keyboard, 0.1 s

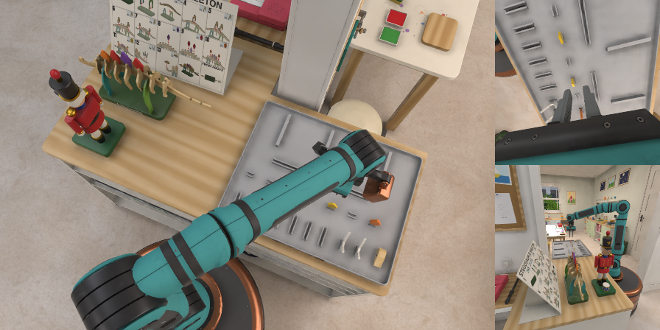R 248 993 311, -1 100 1, 39 0 92, 22. Base. Camera 1146, 1 94 34, 100 -1 0

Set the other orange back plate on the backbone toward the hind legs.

> d17 f4 s11
